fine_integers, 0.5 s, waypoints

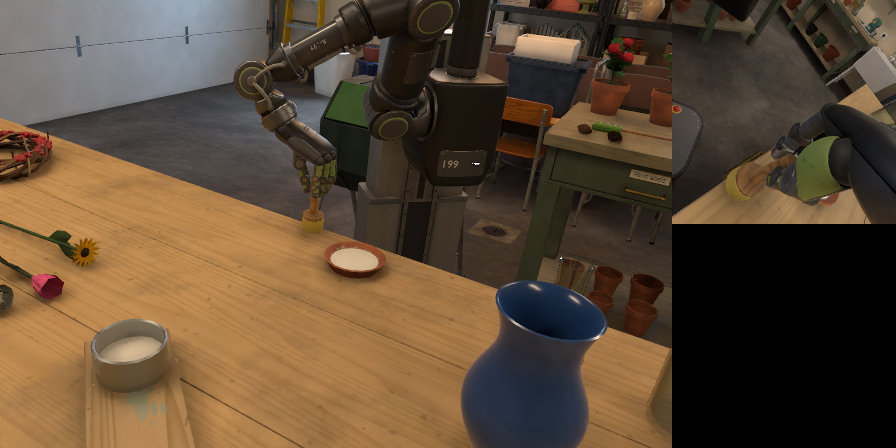R 194 -327 88, -1 0 -100, 40 92 0, 8, tips 16 39 113, 25 64 113, 6 63 115, -11 58 112, -28 60 99. Camera 1111 -537 471, -87 24 -44, 23 97 7
19353,-32675,8810,-6389,-30709,35,817,1603,3899,11309,2532,6410,11268,628,6262,11455,-1114,5772,11172,-2828,5981,9925

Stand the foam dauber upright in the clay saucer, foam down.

19723,-32590,10700,-6389,-30711,33,0,1765,4731,11060,2443,6018,11188,628,5815,11305,-1112,5734,11165,-2817,5899,9949
